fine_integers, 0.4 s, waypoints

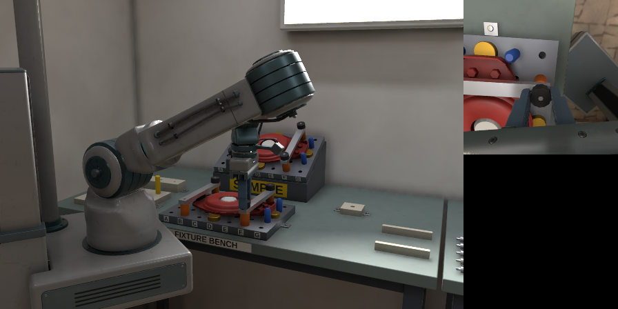R 388 63 85, 1 -1 -100, -69 -73 0, 27. Base. Camera -140 -925 455, 43 87 -22, 90 -45 0
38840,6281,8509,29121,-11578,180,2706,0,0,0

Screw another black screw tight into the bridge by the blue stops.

38721,6327,8489,20872,-23460,223,4,-19,8,4
